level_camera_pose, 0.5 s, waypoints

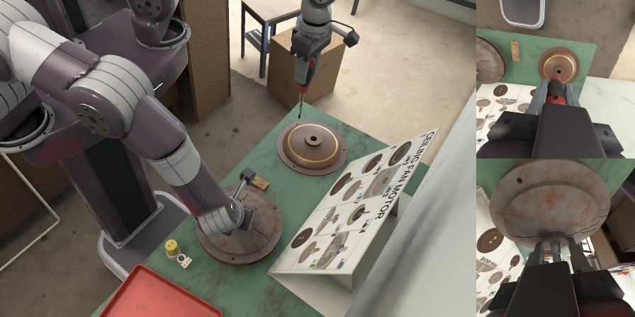R 2 764 416, 18 85 49, -94 0 35, 48. L 167 594 710, 0 100 0, 67 0 74, 33. Base. Camera 865, 0 80 60, 100 0 0
R501691354518585549406500535048 L542648428500600500567500574033 B500500500

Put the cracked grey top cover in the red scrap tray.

R501683354519585549406500535038 L542648428500600500567500574023
